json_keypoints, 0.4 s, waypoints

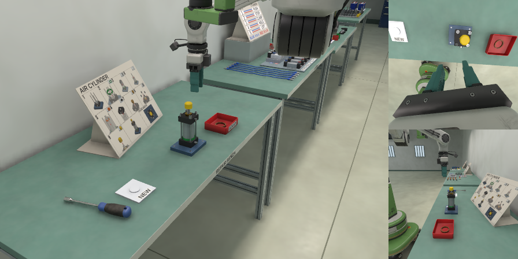R 774 -114 280, 0 0 -100, 52 -86 0, 44. Base. Camera -52 676 684, 65 -61 -45, -68 -73 1
{"arm": {"points": [773.8, -113.9, 400.3, 757.6, -86.7, 280.2, 790.5, -141.1, 280.3]}, "base": [0.0, 0.0, 0.000]}

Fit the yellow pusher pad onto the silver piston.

{"done": true}
